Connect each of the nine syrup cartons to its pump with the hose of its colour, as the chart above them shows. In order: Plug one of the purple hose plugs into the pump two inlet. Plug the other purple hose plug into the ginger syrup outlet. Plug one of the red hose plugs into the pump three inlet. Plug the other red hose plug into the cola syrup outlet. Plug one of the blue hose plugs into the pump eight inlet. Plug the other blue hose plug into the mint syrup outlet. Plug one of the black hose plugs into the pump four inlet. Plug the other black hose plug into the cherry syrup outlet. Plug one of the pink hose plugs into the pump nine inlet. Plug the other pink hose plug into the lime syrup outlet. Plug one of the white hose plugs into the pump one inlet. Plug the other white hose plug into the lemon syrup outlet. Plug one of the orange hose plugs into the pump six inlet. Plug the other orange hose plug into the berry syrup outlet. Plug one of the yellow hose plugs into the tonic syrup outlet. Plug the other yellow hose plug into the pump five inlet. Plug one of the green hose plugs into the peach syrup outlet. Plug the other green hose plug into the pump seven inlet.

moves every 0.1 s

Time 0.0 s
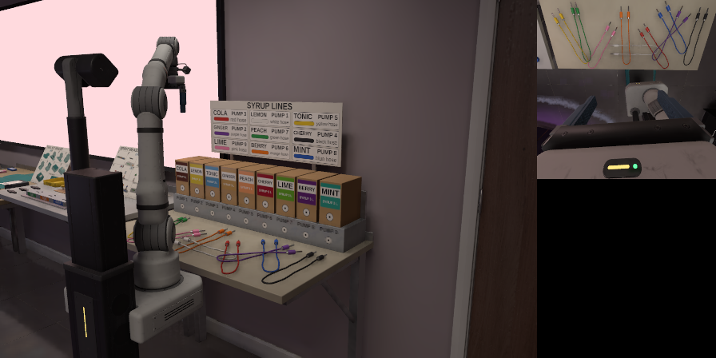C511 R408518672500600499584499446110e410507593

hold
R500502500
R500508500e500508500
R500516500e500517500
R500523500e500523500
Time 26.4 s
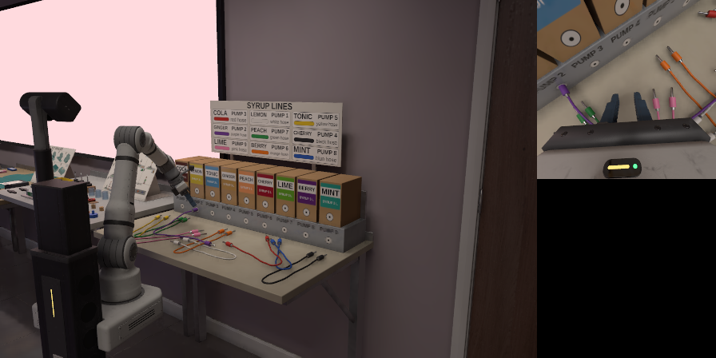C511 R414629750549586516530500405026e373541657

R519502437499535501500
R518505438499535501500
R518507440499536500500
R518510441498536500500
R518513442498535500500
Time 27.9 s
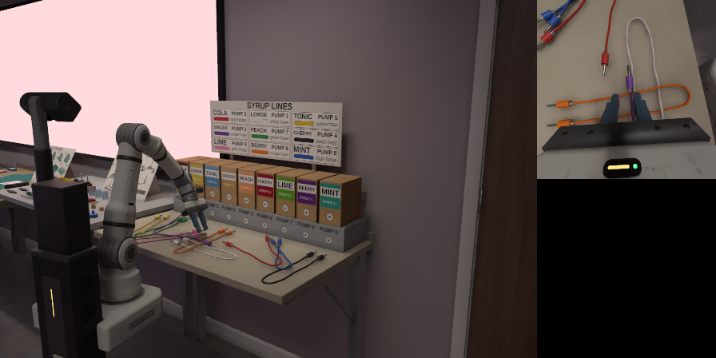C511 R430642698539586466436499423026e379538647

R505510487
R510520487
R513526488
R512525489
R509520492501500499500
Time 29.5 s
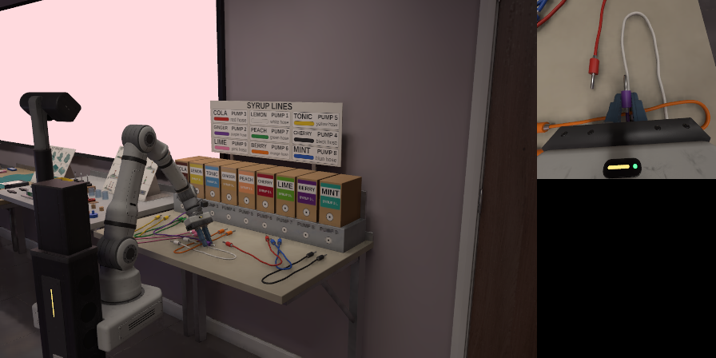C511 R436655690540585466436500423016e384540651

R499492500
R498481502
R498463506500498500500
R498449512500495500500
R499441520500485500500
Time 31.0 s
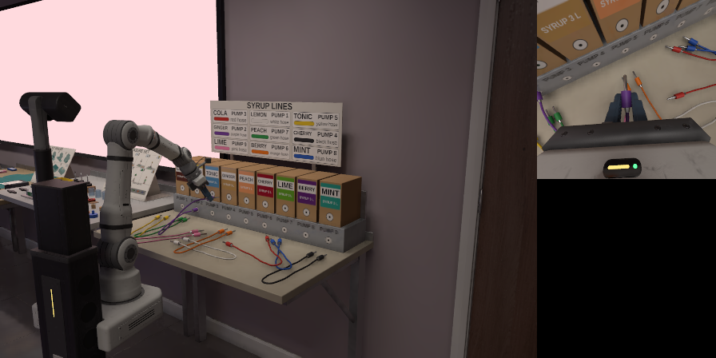C511 R435617731544585529556499417016e374534633

R507512553501465500500
R514517554501475500500
R518518551501486500500
R518515539
R514509524500498500500
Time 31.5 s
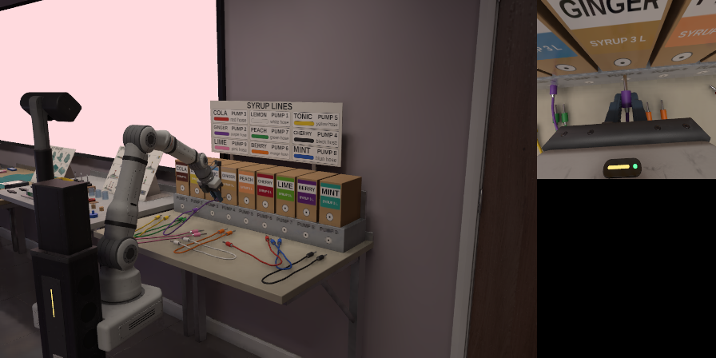C511 R443624755533585542579500438016e384540651

R507504510
hold
hold
hold
R500500500
R501500502
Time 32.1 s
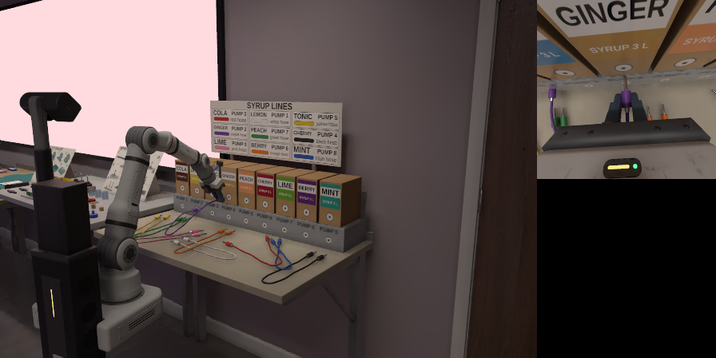C511 R444625756533585542579500439016e386541654

R502500504
R503501505
R503501505501499500500
R503501505
R504501505
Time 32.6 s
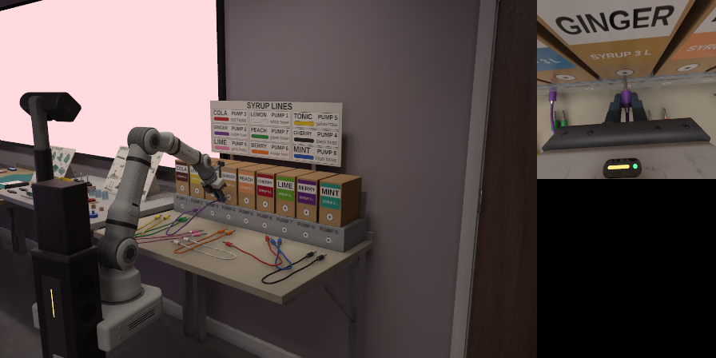C511 R445625759532584543579500439016e387542656

R504500505
R504499504
R504500505
R504501505
R504501505
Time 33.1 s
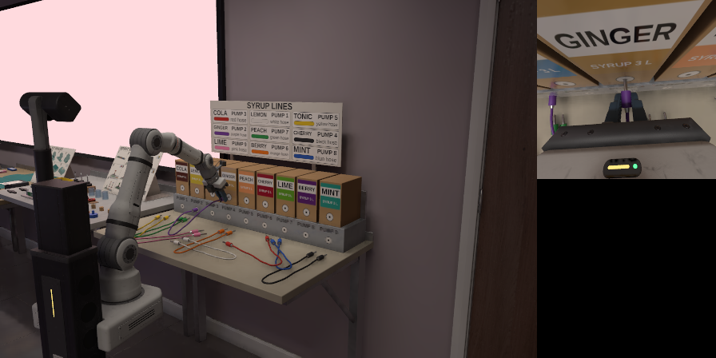C511 R447625761532584543579500439016e388544658

R504501505
R505501506
R506501507
R505501507
R506500507
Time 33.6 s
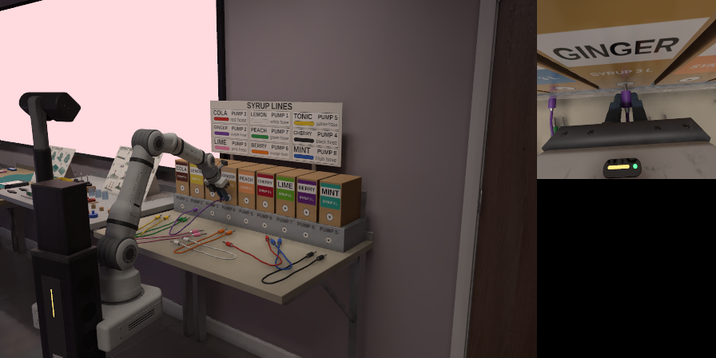C511 R448625762532585542579500439016e390545660

R507500509500500499500
R508500510
R508501511501500499500
R508500510501500500500
R507501508
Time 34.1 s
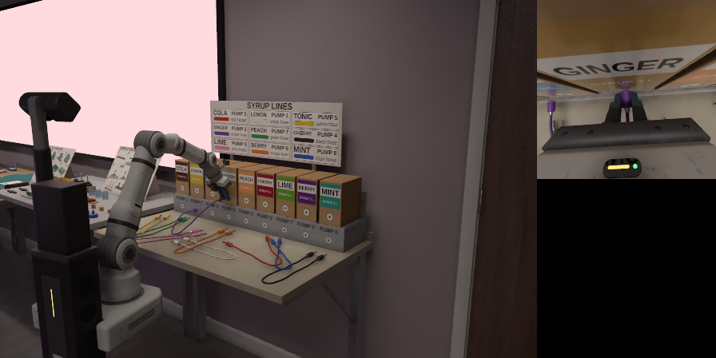C511 R450625765532586540579500439016e391546663

R505501506
hold
hold
R502501502
R500501500
R499500499
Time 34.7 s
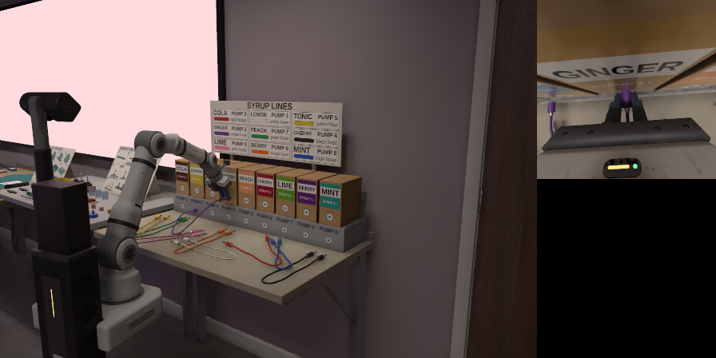C511 R450625765532585541579500439016e391546663

hold
hold
R499500499500500500510
hold
hold
hold
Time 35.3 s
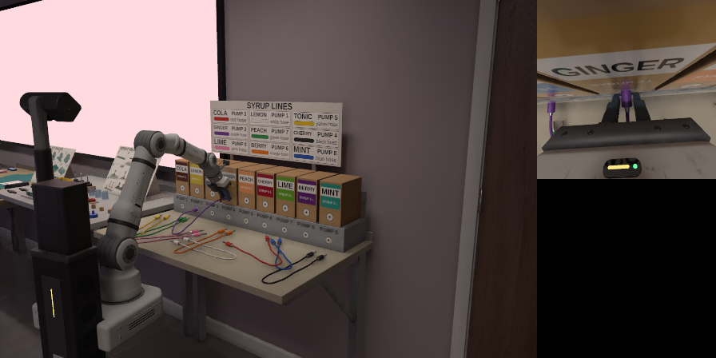C511 R450625765532585541579500439026e391546662

hold
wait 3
R499493497
R497485492499500501500
R496473478499499501500
R498468464500496500500
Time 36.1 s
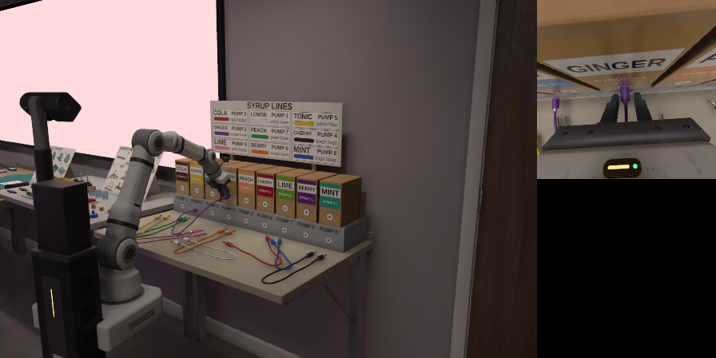C511 R449620761531586541579500439026e389544658

R504472448500488500500
R510484440500479500500
R515496439500473500500
R515504441500471500500
R515510442500469500500
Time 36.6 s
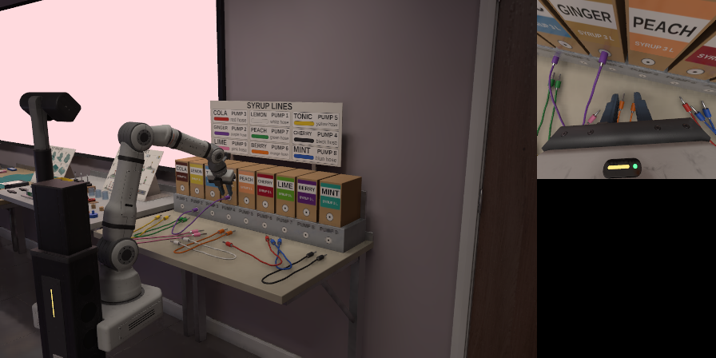C511 R453613732515586550596500471026e385536637

R516515440500467500500
R517519439500465500500
R517524440500464500500
R515529443500464500500
R514533444500465500500
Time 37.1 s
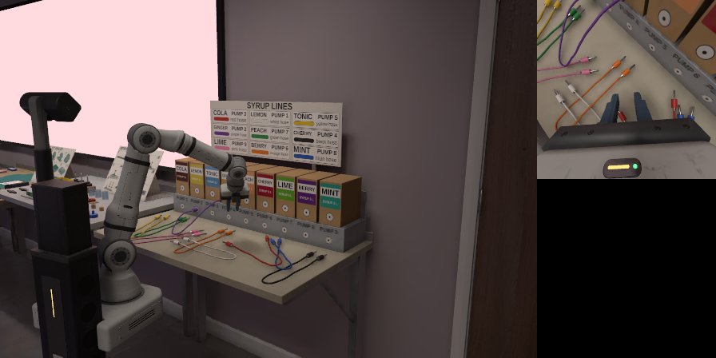C511 R461623702483585551595501531026e395538633

R511539451499467500500
R507544459499470500500
R501540475499479500500
R498529490499490500500
R496516499
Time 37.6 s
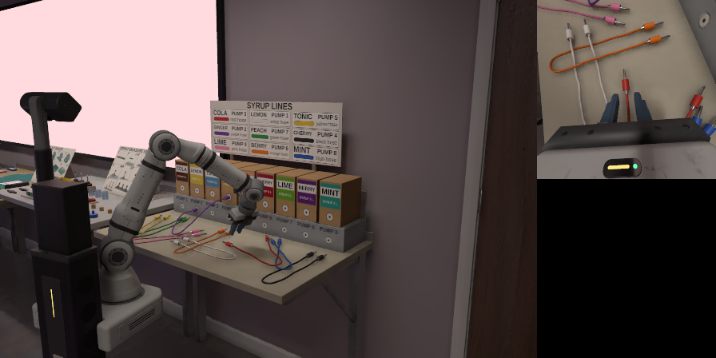C511 R463641685463584540574501567026e410544634

hold
hold
hold
R499504502
R497508504500499499500
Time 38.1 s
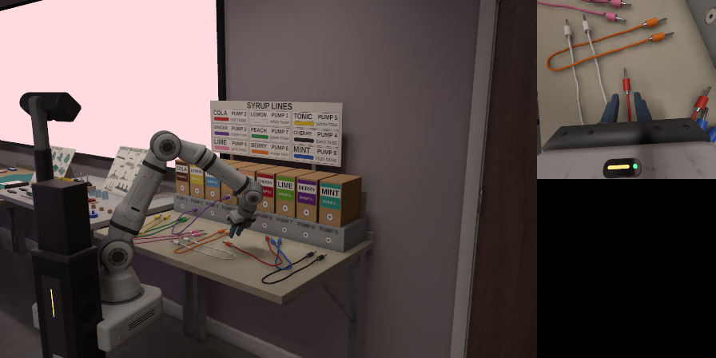C511 R463643685463585539574501567026e411544635

R493515507500498499500
R491520509500498499500
R490523511
R490522511
R492517508
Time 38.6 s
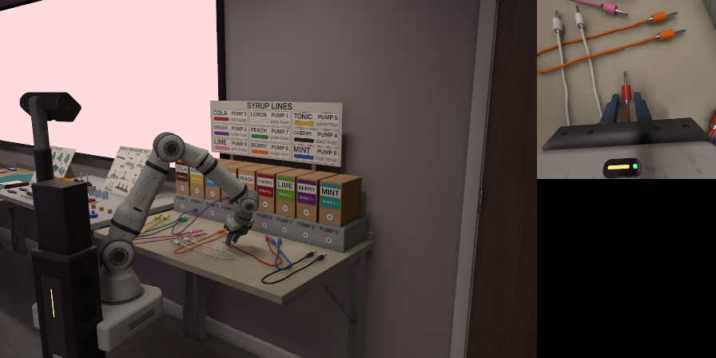C511 R458653690463585538572500569026e413546638

R496511504
R498505502
hold
R499503501500500500474
hold
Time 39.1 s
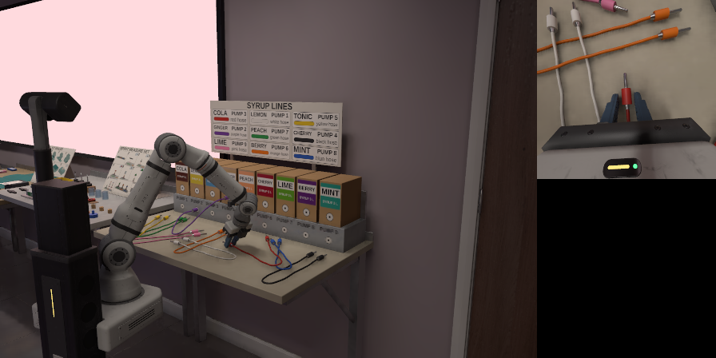C511 R457655691464585538572500569026e414546639

hold
hold
hold
R501503503500500499500
hold
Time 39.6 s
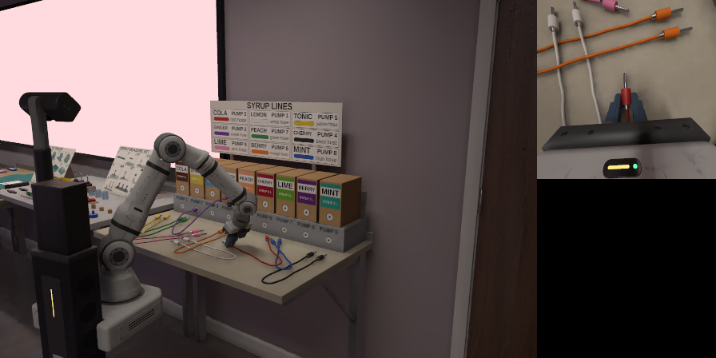C511 R457655691464585537572500569016e413546639

hold
hold
R502493500501501500500
R504481498501502500500
R509459495502505502500
R514441492504508504500
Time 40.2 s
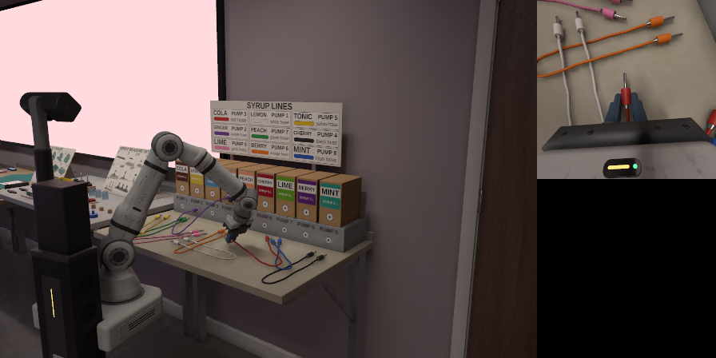C511 R459647690464584540574500567016e410544637

R521429489507512505500
R526425488508514506500
R531423488509515506500
R534424488509515506500
R534424488509515505500
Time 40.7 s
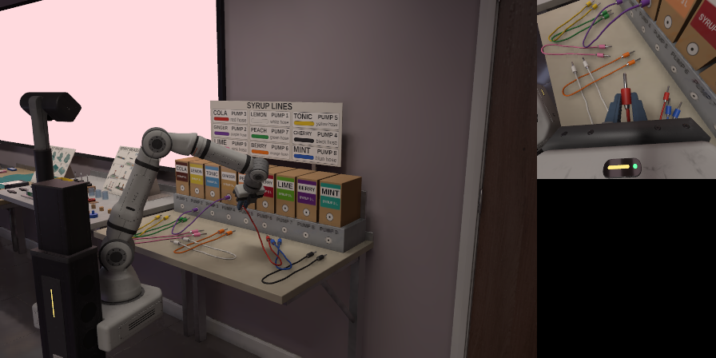C511 R473610684469575559588500547016e405541628

R533423488509515504500
R529421492510515504500
R523419496511515504500
R515417502511515503500
R507415506511515502500
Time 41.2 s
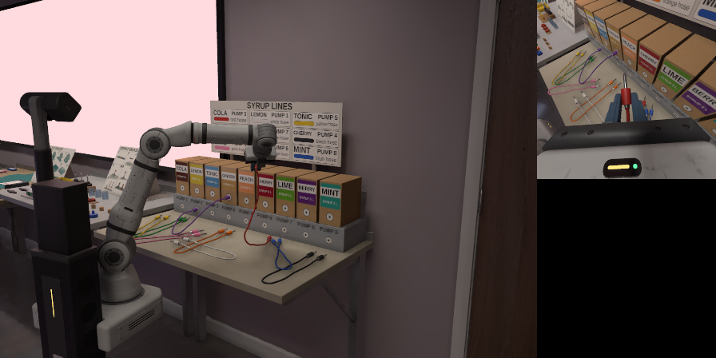C511 R486569681483562577598500522016e405540624

R501414510512515502500
R498415512512515501500
R498416513511515501500
R497415513511515500500
R497415512510515499500
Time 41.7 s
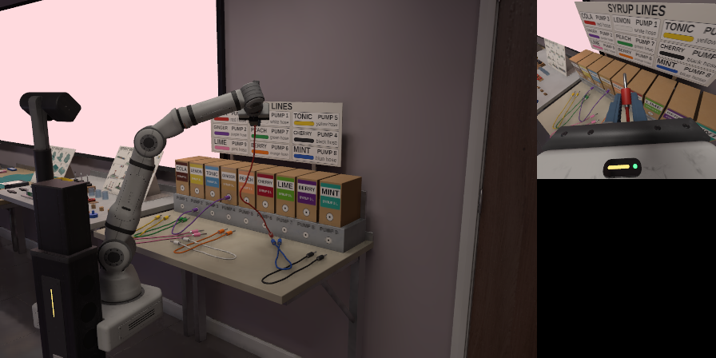C511 R486526687504546589600500495016e401539623

R497421510508515499500
R492451505505516500500
R487488502503517500500
R475523509499514500500
R468547520495510501500
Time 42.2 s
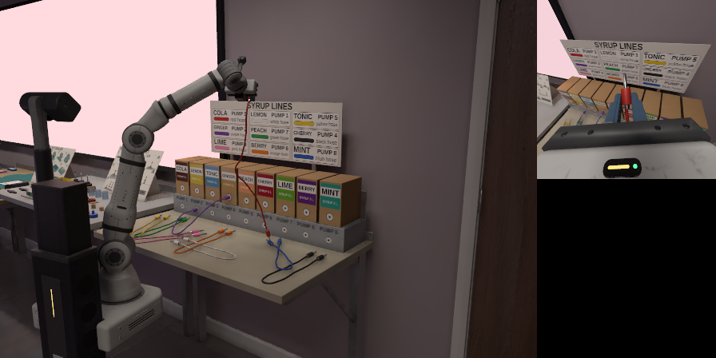C511 R480509691528540587595500469016e387535623

R465561530493506503500
R461563532492505503500
R459563533492505503500
R459563535491505504500
R459563535491504504500
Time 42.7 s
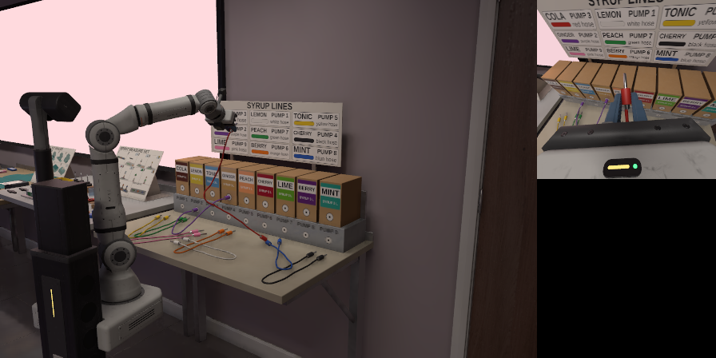C511 R461541707535552578591500459016e363533616

R459563534491503504500
R458562533492503504500
R457562533493503504500
R456562532493503504500
R456562532494503504500
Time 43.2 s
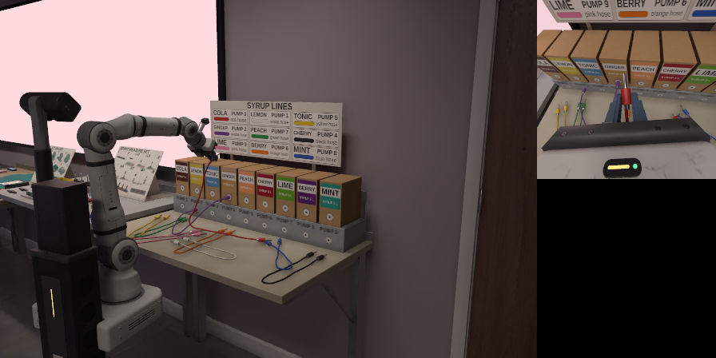C511 R439574724536564568589500454016e362534611

R456562532494504504500
R456562532494504504500
R456562532494505504500
R458563532494505504500
R462566534494505505500
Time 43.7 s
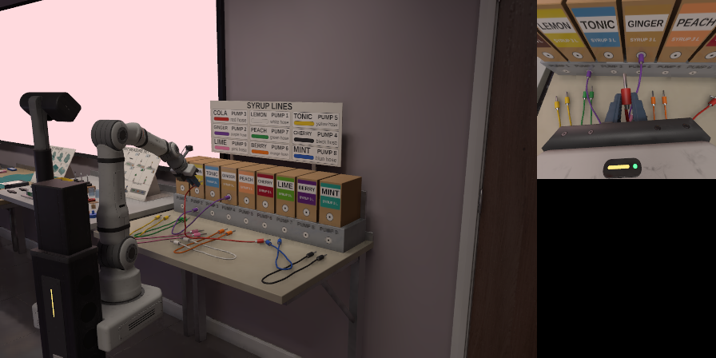C511 R416606741537573557585499447016e369533623

R469567536494505505500
R487567539493505505500
R505565542493505506500
R521558543494505506500
R530548543495504504500
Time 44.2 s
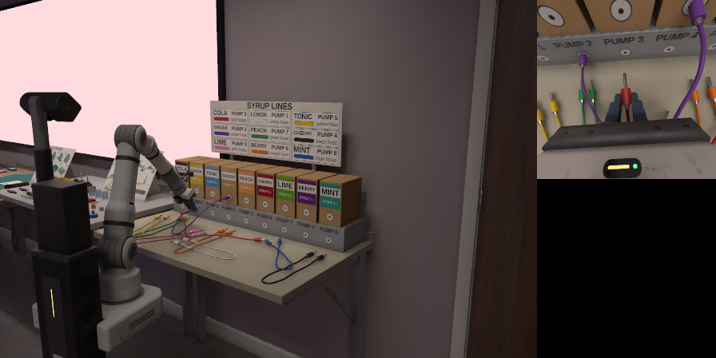C511 R412639761534583545580500440016e376541658

R528532534
R521519523499501501500
R512506511
hold
R502499501
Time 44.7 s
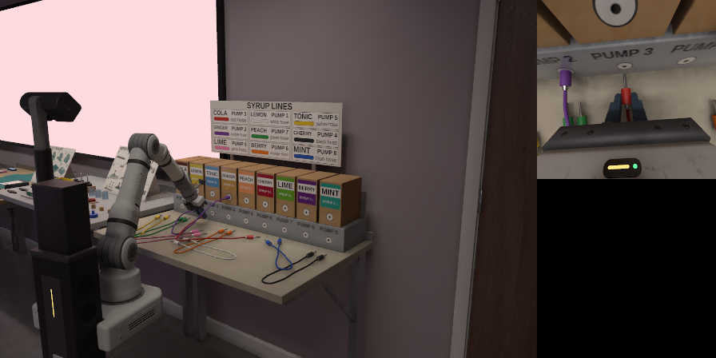C511 R420649772533585542579500438016e382549672

hold
hold
hold
R501498500
R502497501
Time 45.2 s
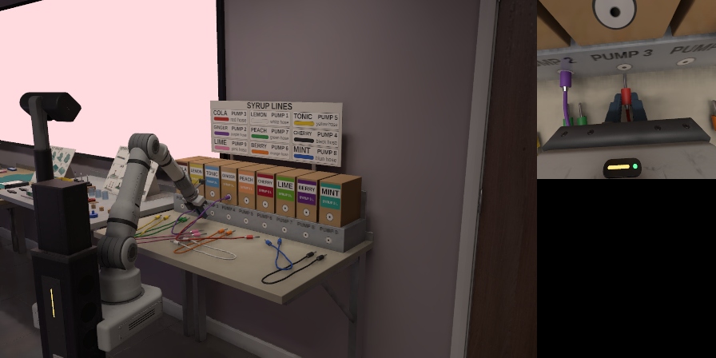C511 R421648772533585542579500438016e382549672

R503496502
R504496503
R504497503
R504499504
R503500505
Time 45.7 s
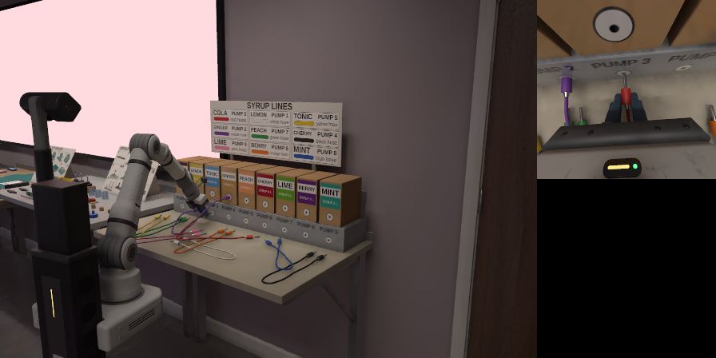C511 R423647774533585542579500438016e383550672

R504500505
R504499505
R505499505
R504499504
R505499504
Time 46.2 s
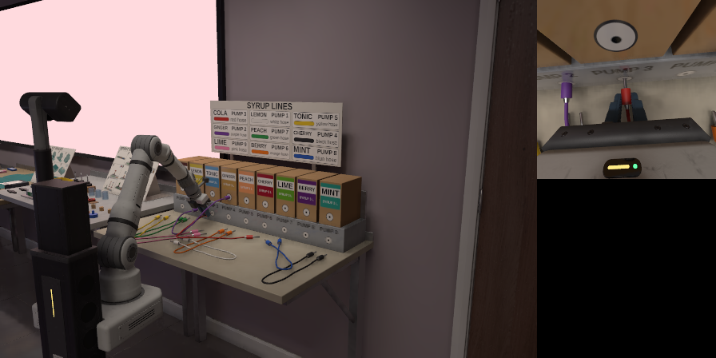C511 R424647776532585541579500438016e384551674

R505499505
R506499506
R505499506
R505499506
R506500507
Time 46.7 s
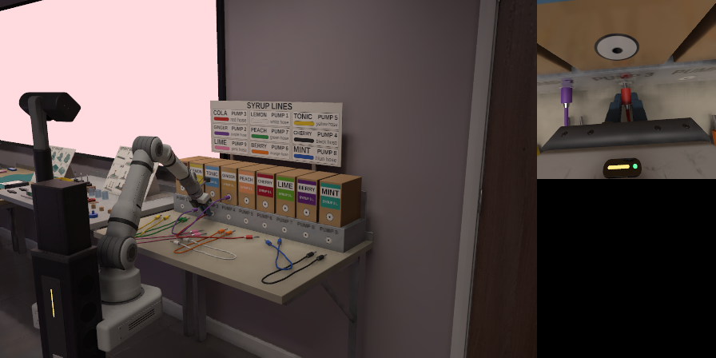C511 R425647778532585541579500438016e384553676

R507500508
R508500510501500500500
R507500508
R505500506
hold
hold
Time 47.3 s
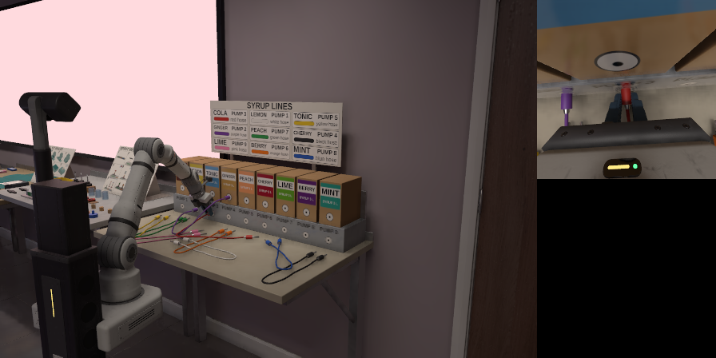C511 R427647780532586541579500438016e386554678

R502500502
R500500500
R500500499
hold
hold
R500500499500500500510
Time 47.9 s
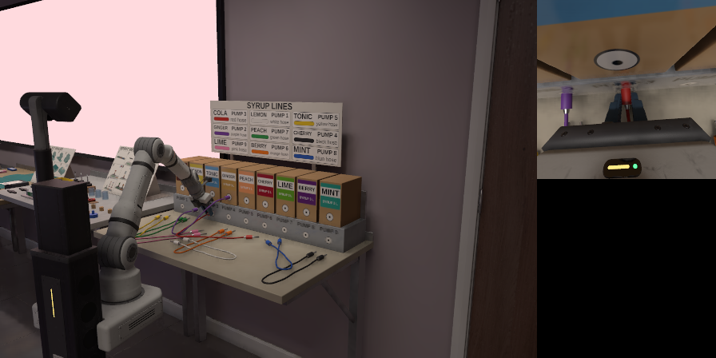C511 R427647780532585541579500438016e385554677

hold
hold
hold
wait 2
R498492497
R497482493499500501500
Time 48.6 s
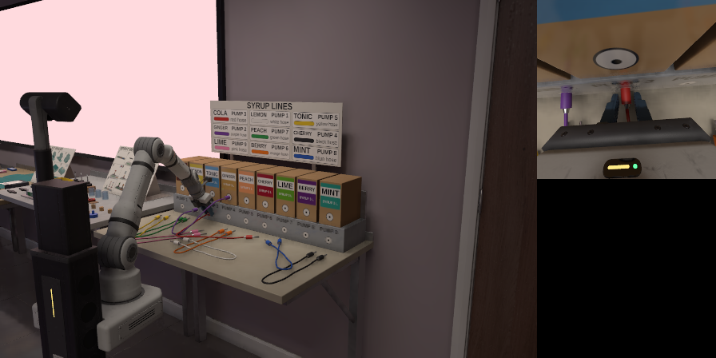C511 R427647779532585541579500438026e385553676

R497465485
R501451478500501501500
R508443467500505500500
R516444459500509500500
R526452452500515500500
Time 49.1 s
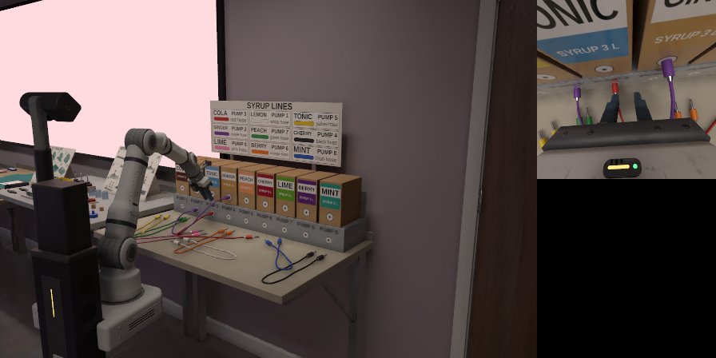C511 R429623766534586539575501434026e382543660

R534462446500520500500
R540477441499524500500
R543492438499527500500
R545509439499528499500
R544522442499528499500
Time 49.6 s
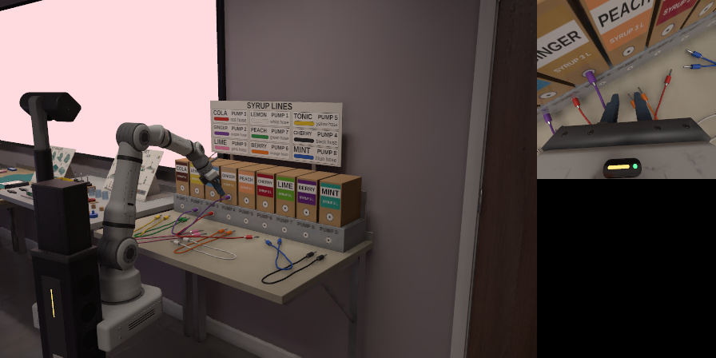C511 R449614736547586522542501409026e381537644

R541537448499526499500
R538546454499523500500
R533552464499518500500
R528552474500514499500
R520541486500508499500
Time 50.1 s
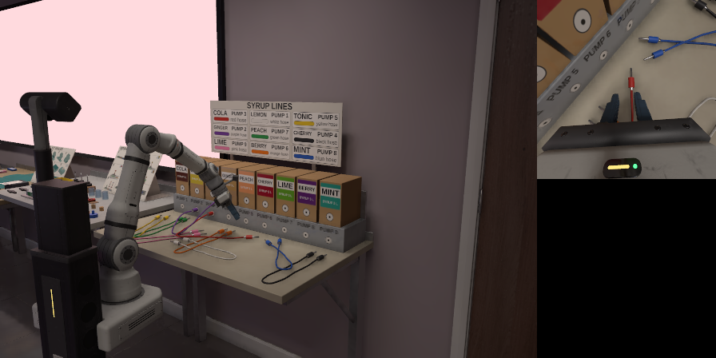C511 R467636715552585503506500400026e389540648

R513526494
R506512498
hold
hold
hold
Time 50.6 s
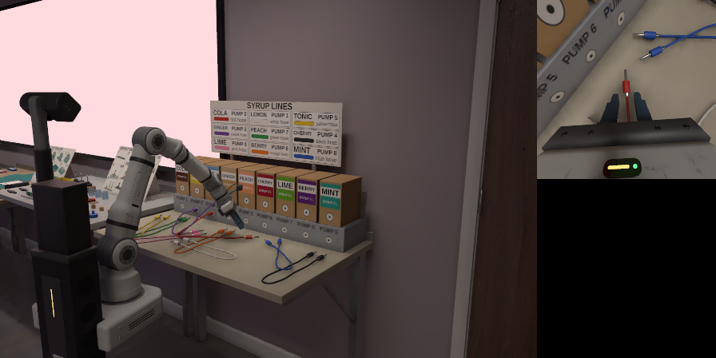C511 R470643713552585502504500400026e393542651

R501503500
R503507500500501500500
R507515500
R511520501500501500500
R513523500500501500500
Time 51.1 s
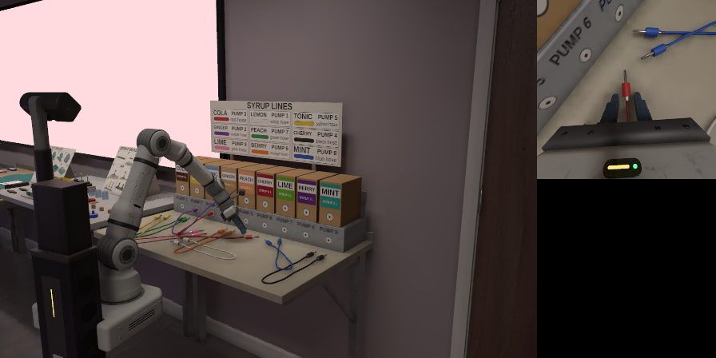C511 R473650714552585501503500400026e396544654

R513521500
R509516500
R506510500
hold
R501502500
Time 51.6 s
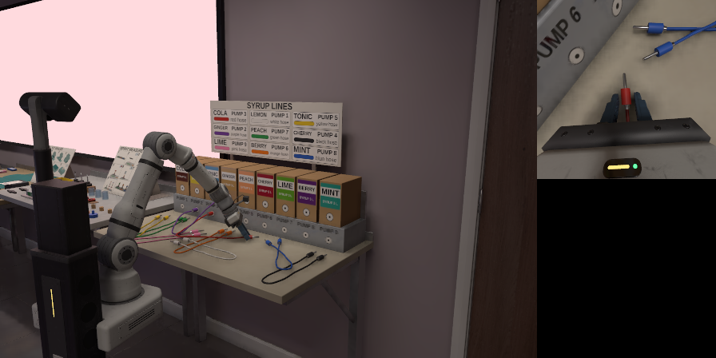C511 R477655714552585501502500400026e400547658

R501502500500500500474
hold
hold
hold
hold
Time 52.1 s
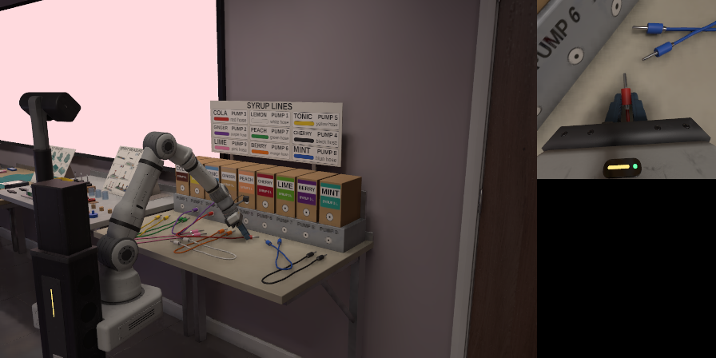C511 R477655713552585501502500400016e400547658

hold
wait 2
R500494501
R498483502
R493463504
R487448507500499500500
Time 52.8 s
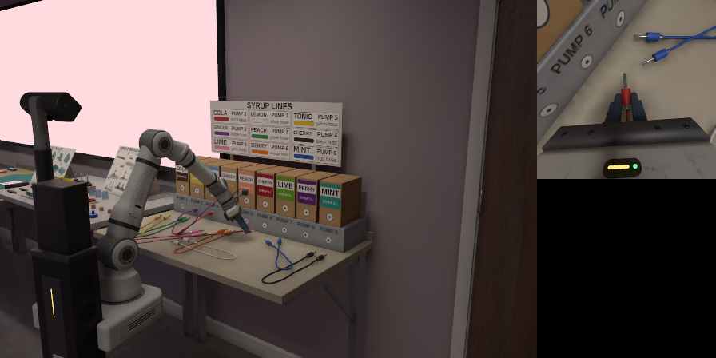C511 R475645715552585501502500400016e397545655

R478441514500497500500
R471441520500494500500
R462446527500491500500
R457452532500489500500
R451460537500487500500
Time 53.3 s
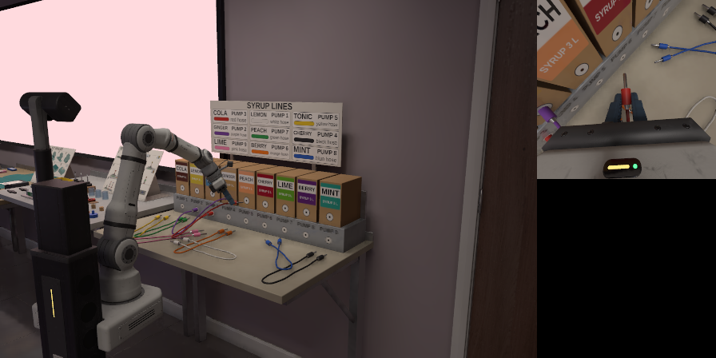C511 R457618727552585508516500401016e385539646

R448466539500485500500
R445473540500484500500
R443479542500484500500
R442485543500484501500
R441490544500484501500
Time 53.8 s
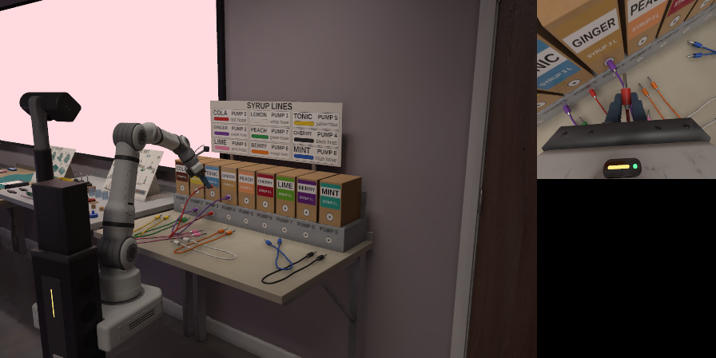C511 R429606749548585522543499410016e377538647

R441495544500484500500
R440499545501484500500
R441503546501484501500
R442506547501484501500
R444512549500485500500
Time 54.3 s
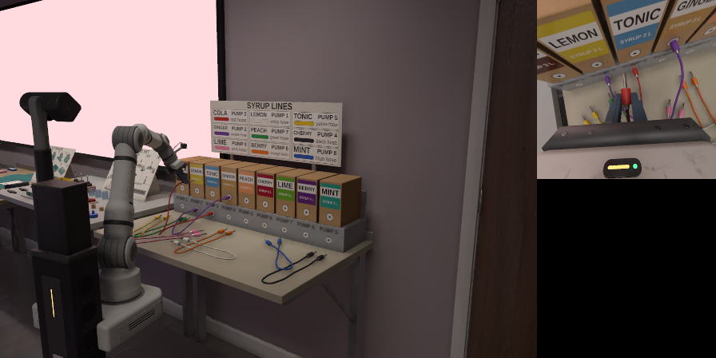C511 R399606772540585535566500425016e371542659

R446516549500486500500
R451522551501487500500
R458526552501489500500
R470531552501493500500
R483531549
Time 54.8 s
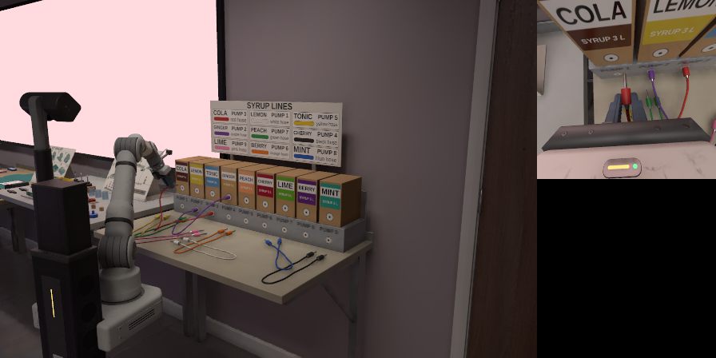C511 R377618798533585541578499438016e364554680

R497525537501499501500
R505516523
R507506510
R503502504
hold
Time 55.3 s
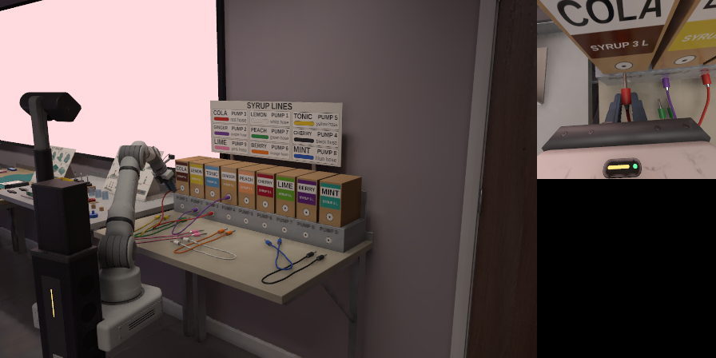C511 R378624807532585542579501438016e364563690

hold
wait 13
R501499500
R502499502
R503498503500499500500
R504498504
